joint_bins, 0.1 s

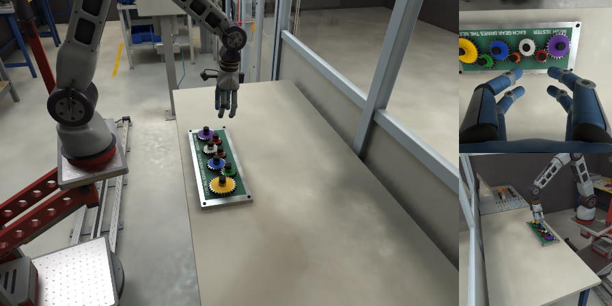R joints 12 21 111 0 54 -90, 729 -100 1021, -10 2 -99, 21 98 0, 39, tips 19 -28 147, 18 28 147, -18 28 147, -18 -28 146. Torso joints 430. Base. Camera 358 -970 1548, 33 73 -60, 91 -41 0

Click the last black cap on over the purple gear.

done
